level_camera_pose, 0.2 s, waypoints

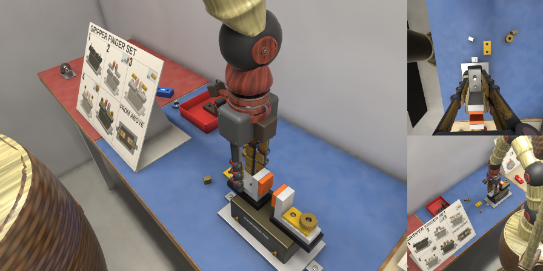R 46 433 363, 0 100 0, 77 0 64, 31. Camera 554, -6 66 75, 100 9 0
R512608341500600500577500564031

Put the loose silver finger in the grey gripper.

R512610341499600500577500564047
